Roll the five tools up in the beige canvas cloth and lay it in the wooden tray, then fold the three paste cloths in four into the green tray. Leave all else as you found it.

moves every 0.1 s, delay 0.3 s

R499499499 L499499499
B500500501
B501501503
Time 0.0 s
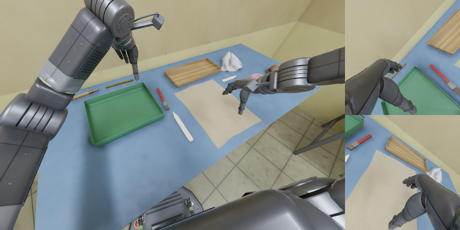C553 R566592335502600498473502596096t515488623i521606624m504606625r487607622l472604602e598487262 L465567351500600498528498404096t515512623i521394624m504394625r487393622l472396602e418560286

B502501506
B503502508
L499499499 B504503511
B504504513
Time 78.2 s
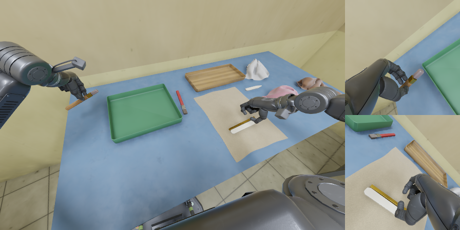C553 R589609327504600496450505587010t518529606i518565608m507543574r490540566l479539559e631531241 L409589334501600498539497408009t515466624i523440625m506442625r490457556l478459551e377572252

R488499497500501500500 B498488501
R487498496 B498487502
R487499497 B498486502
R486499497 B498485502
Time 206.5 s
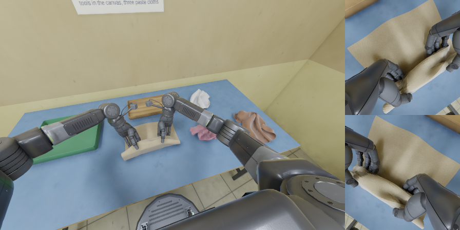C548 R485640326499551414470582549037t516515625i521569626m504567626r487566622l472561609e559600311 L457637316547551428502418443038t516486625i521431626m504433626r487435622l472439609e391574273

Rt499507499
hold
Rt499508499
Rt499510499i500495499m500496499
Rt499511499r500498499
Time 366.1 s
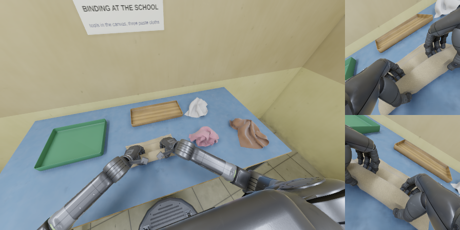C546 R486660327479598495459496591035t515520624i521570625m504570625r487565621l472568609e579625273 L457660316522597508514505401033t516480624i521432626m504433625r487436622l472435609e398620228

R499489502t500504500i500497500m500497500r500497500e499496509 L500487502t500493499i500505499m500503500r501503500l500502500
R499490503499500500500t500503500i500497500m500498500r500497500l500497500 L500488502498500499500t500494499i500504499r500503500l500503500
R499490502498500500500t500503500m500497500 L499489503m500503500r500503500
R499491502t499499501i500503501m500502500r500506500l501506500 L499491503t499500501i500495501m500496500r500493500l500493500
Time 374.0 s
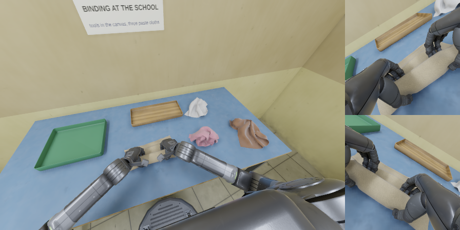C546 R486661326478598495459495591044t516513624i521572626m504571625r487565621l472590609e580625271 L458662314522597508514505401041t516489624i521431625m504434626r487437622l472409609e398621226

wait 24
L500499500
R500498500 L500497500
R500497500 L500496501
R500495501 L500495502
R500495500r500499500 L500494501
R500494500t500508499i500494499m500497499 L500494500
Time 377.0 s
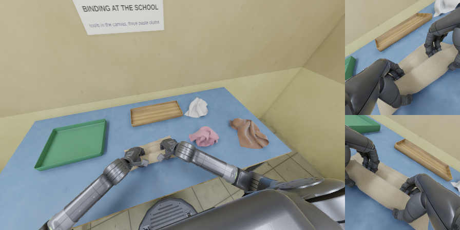C546 R486661325479598495459495591043t516513624i521572626m504571625r487565621l472590609e580625271 L458662314522597508514505401041t516488624i521431625m504434626r487437622l472409609e398621227

R500494500t500507499i500495499m500497500r500498500 L500494500t500494500i499502500m501503500r500502500
R500494500t500506499i500495499m500497500 L500494500t500494500i499502500
R500495500t500507499i500495499m500497500r500498500 L499494500i500502500
R500496501t500507500i500495500m500497500r500498500 L499496499t500493499i500503500m500504499r500503500
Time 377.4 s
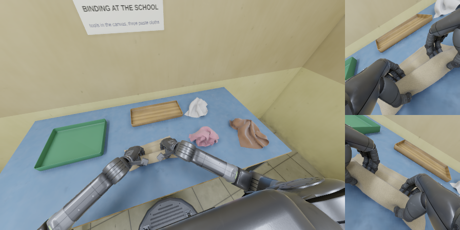C546 R486659325479598495459495591033t516520624i521568625m504568624r487565621l472590609e580625272 L458660314522597508514505401034t515484624i521434625m504436625r488438622l472410609e397620227

R500496501t500506500i500496500m500497500r500497500 L500497500t500493499i500504500
Rt500505500i500496500m500497500r500497500 L500497500t500493499m500504499r500503500
R500498500t500505499i500496499m500496500r500496500 Lt500491499i500505499m500505499
Rt500505499i500496500m500496500r500496500 Lt500490499i500505499r500503499
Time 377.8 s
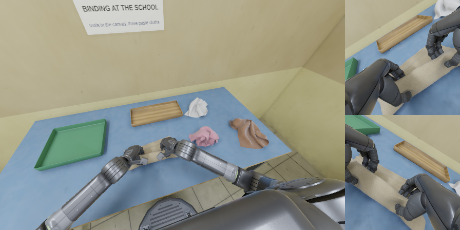C546 R486658326478598495459495591021t516527623i521562624m504564624r487562621l472590609e580625272 L458658314522597508514505401029t516481624i521436625m504437626r488440622l472410609e397620227

Rt500505499i500496500m500496500r500496500 Lt500489499i500505499m500505499
Rr500497500 L500500500t500488498i500505499m500506498r500503500
Rt500504499i499497499m500497499r500497500 Li500506499m500506498r500503500
Rt500504499i499497499m500497499r500497500 Lt500487498m500507498r500503500
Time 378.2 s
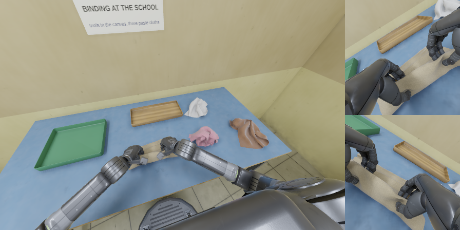C546 R486657326478598496459495591011t516532623i521558624m504560625r488558621l472590609e580625272 L458658314522597508514505401025t516479624i521439625m504439626r488443622l472410609e397620227

Rt500504499r500497500
Ri500498500 Li500505498r500503499
Rm500497500 Lt500487497m500506498
Rt500503500i500498500r500499500 Li500504499m500506498r500503500
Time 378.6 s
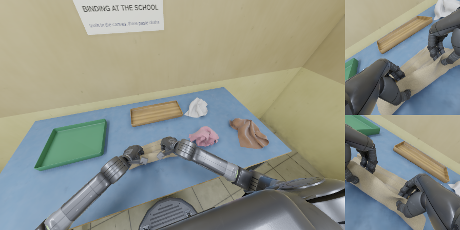C546 R486657326478598496459495591007t516534622i520554624m504557624r488554621l472590609e580625273 L458657314522597508514505401022t516478625i521441625m504441626r487445622l472410609e397620228

Rr500499500
Rt500504499i500497499m500497499r500498500
Rt500505499i500496499r500498500 Lt499491498
Lt499491498
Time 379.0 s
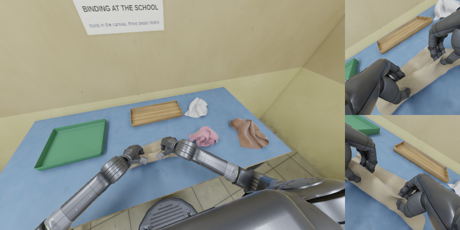C546 R486657326478598496459495591004t516535622i520554624m504556625r488553621l472590609e580625273 L458657314522597508514505401014t517473624i521445624m504443625r487446622l472410609e397620228

hold
Rm501497499r500499500 Lr500502499
Rt500505499i500497499 Li500502500m501504499
Rm500497500r500499500
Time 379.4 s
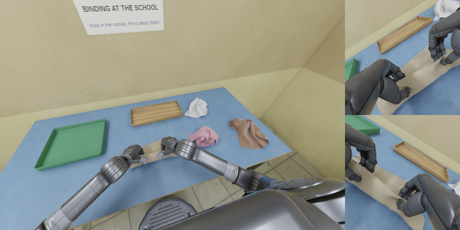C546 R486657326478598496459495591003t516536623i521553624m504555624r488551621l472590609e580625273 L458657314522597508514505401011t517472623i521446624m504445625r487448622l472410609e397620228

Rr500499500 Lt499494499
Rt500505498i500496499r500498500 Lt499493499m500505499
Rt500505498i500496499m500498500 Li500501500r500502500
Lt499497500i500502500m500503500
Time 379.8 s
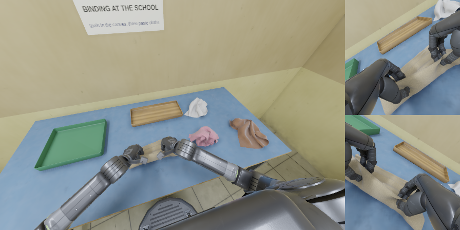C546 R486657326478598496459495591001t516537623i521552624m504554624r488550622l472590609e580625273 L458657314522597508514505401009t517470623i521447624m504445625r487449622l472410609e397620228

Li499503499m500503499r500502500
Lt499497499i499504499m500503499r500502500
Lm500504499r500502500
Rt500506498 Lt499497499
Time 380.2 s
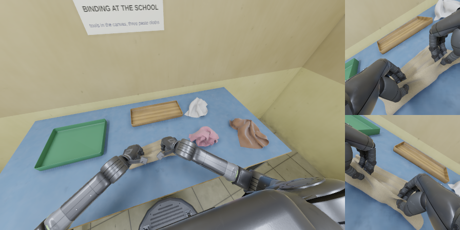C546 R486657326478598496459495591000t516537623i521551624m504549623r488548622l472590609e580625273 L457657314522597508514505401000t517463622i521447624m504449625r487451621l472410609e397620228

hold
Li500504499
hold
hold
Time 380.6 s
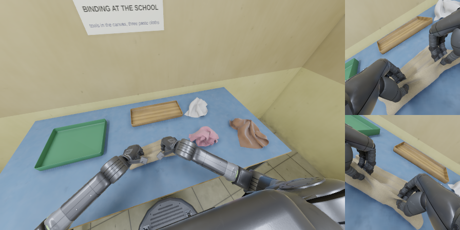C546 R486657326478598496459495591000t516536623i521551624m504549623r488548622l472590609e580625273 L458657314522597508514505401000t517463622i520448624m504450625r487453621l472410609e397620228

Lt499496499i500504498
hold
hold
hold
hold
hold
hold
hold
hold
hold
hold
hold
hold
hold
hold
hold
hold
hold
hold
hold
hold
hold
hold
hold
hold
hold
hold
hold
hold
hold
hold
hold
hold
hold
hold
hold
hold
hold
Lt499496499
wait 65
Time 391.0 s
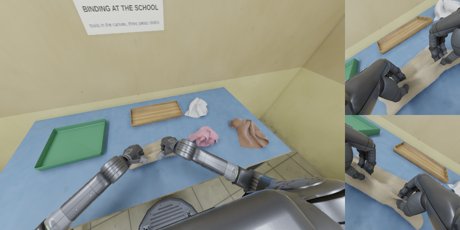C546 R486656326478598496459495591000t516537623i521551624m504549623r488548622l472590609e580625273 L457657314522597508514505401000t517463622i521448625m504450625r487453621l472410609e397620228

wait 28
R500501501 L500502500
R500500501 L501501500
R500498500 L500499500
R500496500 L500497500
R500494501 L500495501
R500493501t500503500i500498500m500501501r500499500 L500494501
R500493501t500499501i500499500 L500493500
R500494501t500500501 L500494500
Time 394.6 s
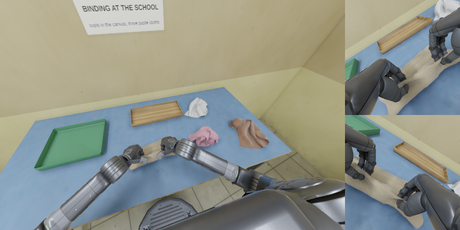C546 R486656325479598495459495591000t516537623i521551624m504550624r488548622l472590609e580625273 L458656314522597508514505401000t517463622i521448624m504451625r487453621l472410609e397620228

R500494501t500501500i500498500m500499500 L501494500
R500493500 L500494500
R500494500t500503499i500498500 L500494500
R500495500i499497499m500499500 L499495501
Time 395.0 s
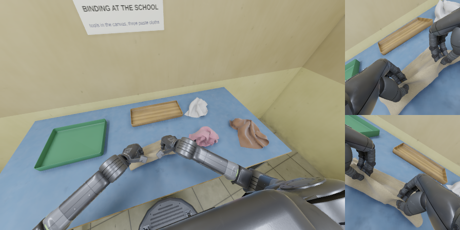C546 R486653326478598496459495591000t516536624i521551625m504551625r488547622l472590609e580625274 L458654314522597508514505401000t517464622i521448624m504451625r487453621l472410609e396620228

R500496500t500504499 L500496501
Rt500505499i499497499m500499500 Lt499499500i500503499
Rt500506498i500496498m500499499 L500498500t498502501i500501500m500501500
Rt501507498i500495498m500498499
